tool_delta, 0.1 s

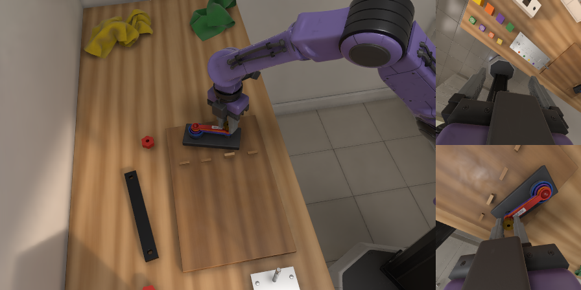R 10 765 594, 0 100 0, -80 0 60, 24. L 204 503 -16, 0 100 0, -59 0 81, 94. Base. Camera 848, -2 82 57, 100 2 0

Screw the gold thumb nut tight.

R499500499500500576476 L500500500 B500500500
